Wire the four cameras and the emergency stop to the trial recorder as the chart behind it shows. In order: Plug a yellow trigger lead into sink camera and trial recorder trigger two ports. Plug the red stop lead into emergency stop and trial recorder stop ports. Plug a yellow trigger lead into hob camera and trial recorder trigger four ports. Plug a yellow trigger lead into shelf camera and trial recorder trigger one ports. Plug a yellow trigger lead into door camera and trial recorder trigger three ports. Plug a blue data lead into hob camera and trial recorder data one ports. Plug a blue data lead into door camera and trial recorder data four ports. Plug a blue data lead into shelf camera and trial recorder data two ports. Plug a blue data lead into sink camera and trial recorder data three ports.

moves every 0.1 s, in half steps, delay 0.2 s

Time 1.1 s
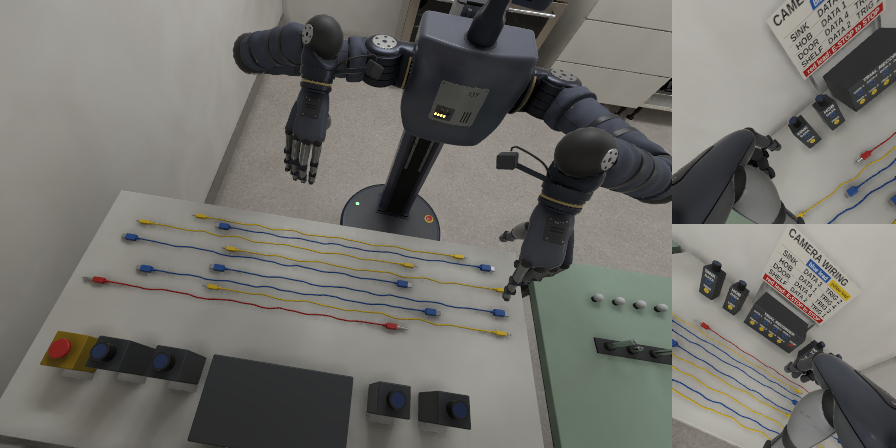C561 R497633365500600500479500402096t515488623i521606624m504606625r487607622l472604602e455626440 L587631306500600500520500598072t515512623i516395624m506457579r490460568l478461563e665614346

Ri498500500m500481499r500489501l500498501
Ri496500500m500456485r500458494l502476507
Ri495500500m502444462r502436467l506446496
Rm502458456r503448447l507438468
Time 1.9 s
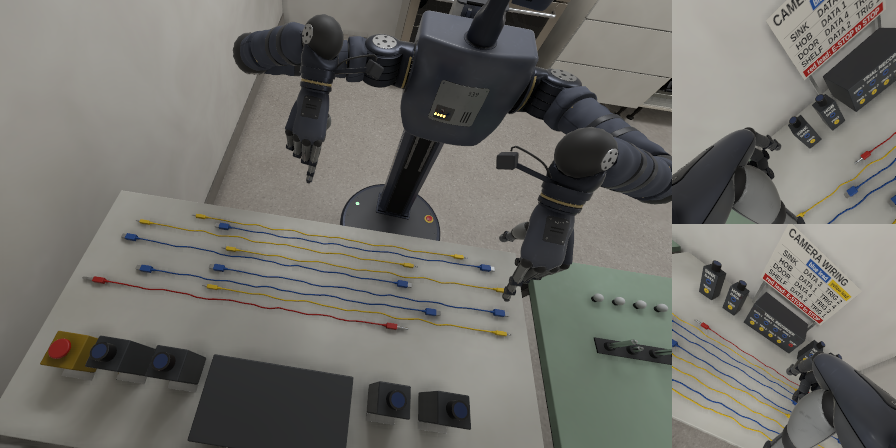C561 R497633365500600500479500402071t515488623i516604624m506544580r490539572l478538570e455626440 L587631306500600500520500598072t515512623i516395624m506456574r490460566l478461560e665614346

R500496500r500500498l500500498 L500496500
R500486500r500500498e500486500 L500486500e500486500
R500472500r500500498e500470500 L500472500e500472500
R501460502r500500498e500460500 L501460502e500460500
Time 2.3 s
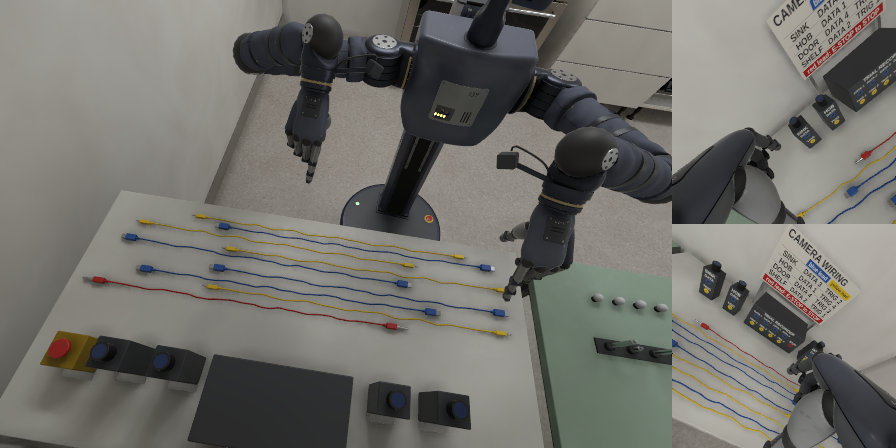C561 R497632365500600500479500402072t515488623i516605624m506544574r490539568l479539560e455626440 L587631305500600500521500598072t515512623i516395624m506456574r490460566l478461560e665614346

R501450502r500501499e500456497 L501450502e498456501
R501454502r500501499e501460494 L501454502e498458501
R500460500e500466497 L500460500e500464500
R500466500e500464500 L500464497e500464500
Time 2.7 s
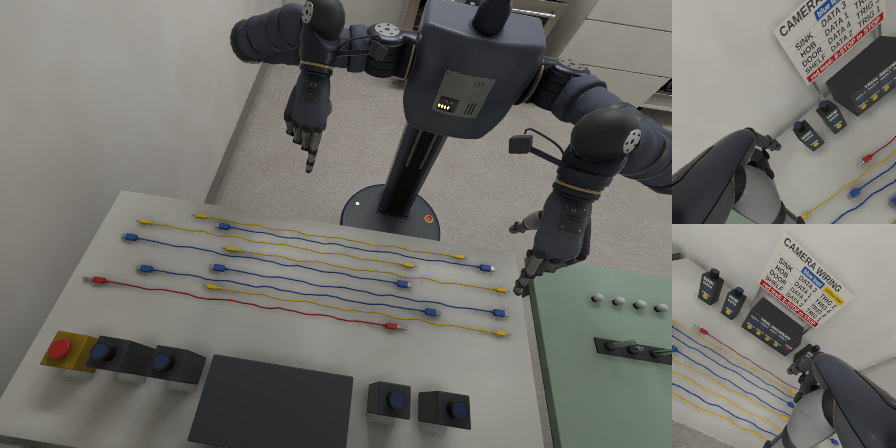C561 R497622366500600500479500402072t515488623i516605624m506544574r490540566l478539560e455616440 L587620306500600500521500598072t515512623i516395624m506456574r490460566l478461560e664604346

R500464500e500464500 L500464500e500464500
R500464500e500464500 L501464502e500464500
R500466500e500464500 L501466502e502464499
R500462500e498460501 L500462500e502460499
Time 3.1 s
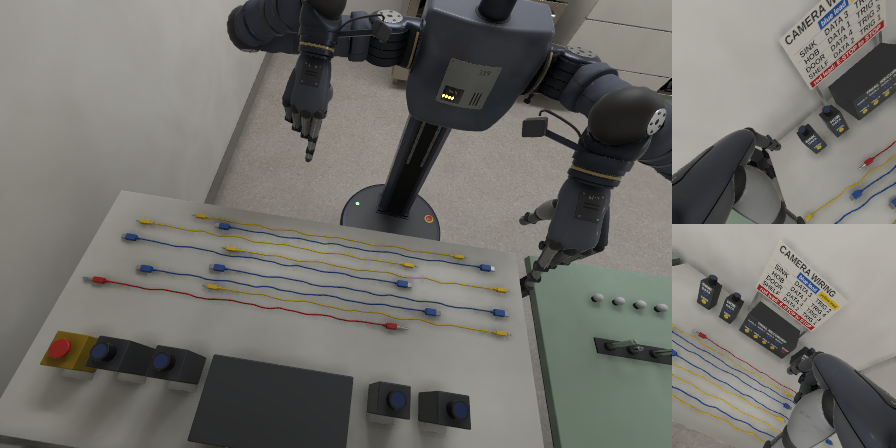C561 R497614365500600500479500402072t515488623i516605624m506544574r490540566l478539560e455610439 L587613306500600500521500598072t515512623i516395624m506456574r490460566l478461560e664598346

R501456502e500456500 L500456500e500456500
R501454502e500456500 L500454500e500456500
R500456500e500456500 L500458500e500458500
R500462500e500458503 L500462500e500460500
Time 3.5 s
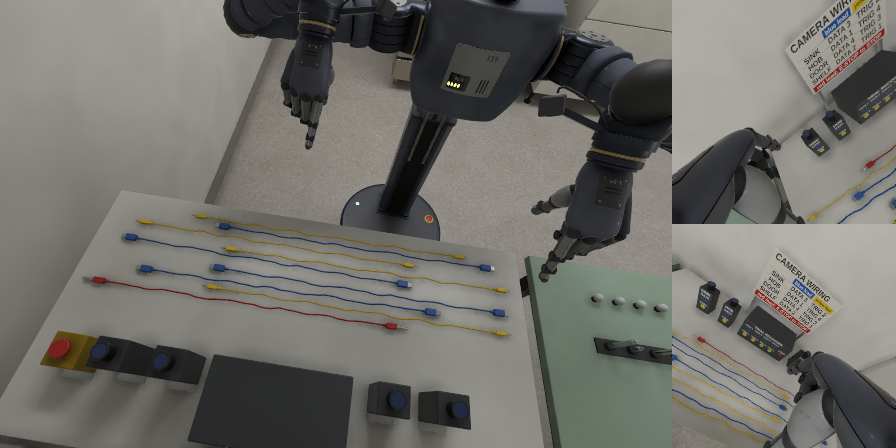C561 R497604366500600500479500402072t515488623i516605624m506544574r490540566l478539560e455599439 L587603306500600500521500598072t515512623i516395624m506456574r490460566l478461560e664587346

R500470500e501462507 L500472500e503466500
R500484500e499476506 L500484500e504478499
Le499492498
hold
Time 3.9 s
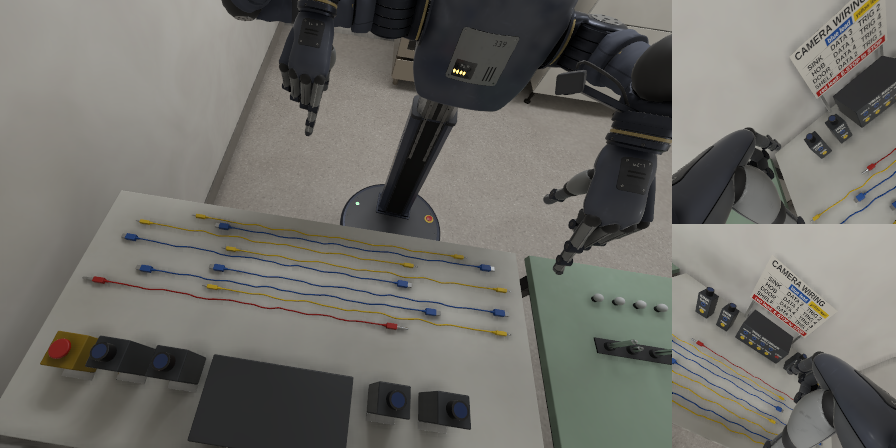C561 R497598366500600500479500402072t515488623i516605624m506544574r490540566l478539560e455592440 L587597306500600500520500598072t515512623i516395624m506456574r490460566l478461560e665580346

hold
hold
L501498502
hold
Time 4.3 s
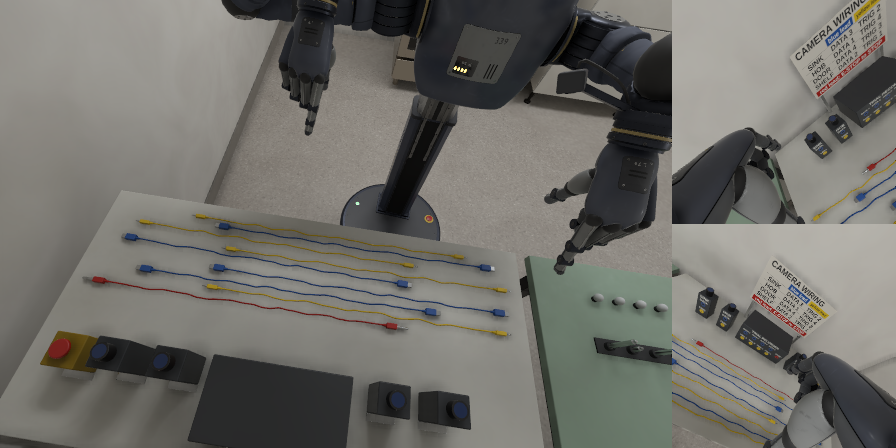C561 R497598365500600500479500402072t515488623i516605624m506544574r490540566l478539560e455592440 L586597305500600500520500598072t515512623i516395624m506456574r490460566l478461560e665580346

R503502498499500498500
R505508494499500496500
R508514491501498492500
R513522487501498489500
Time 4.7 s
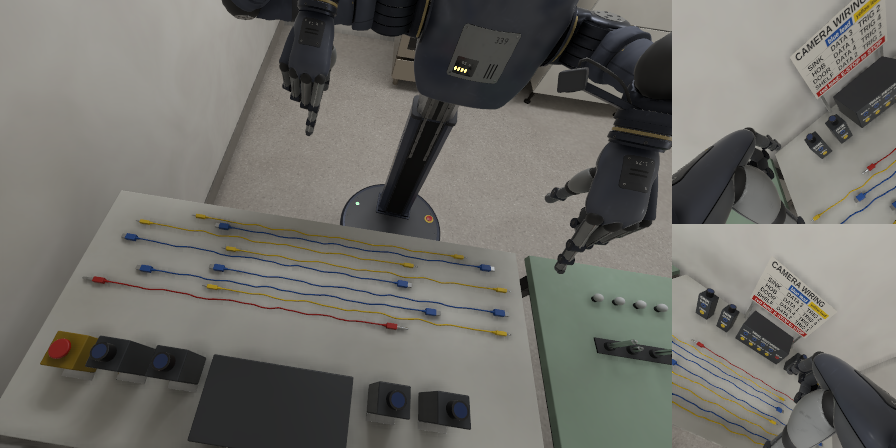C561 R498599365501600500479500402072t515488623i516605624m506544574r490540566l478539560e455592440 L587596306500600500520500598072t515512623i516395624m506456574r490460566l478461560e665580346

R517528482499500486500
R520532480499500483500e499506511
R522538480498498478500e500504513
R527542479500500474500e498510514
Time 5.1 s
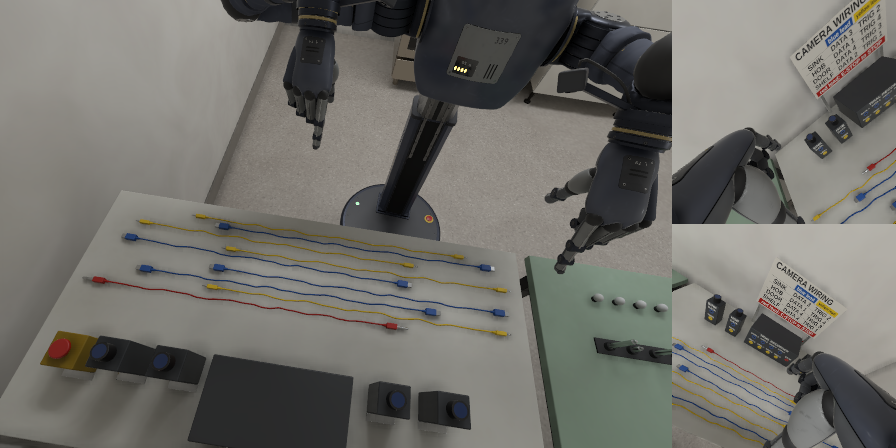C561 R502605361512599500480503402072t515488623i516605624m506544574r490540566l478539560e455594441 L587597306500600500520500598072t515512623i516395624m506456574r490460566l478461560e665580346

R528548478500502470500e498512514
R528552478500504467500e498512517
R532556480500504464500
R532558480501506462500
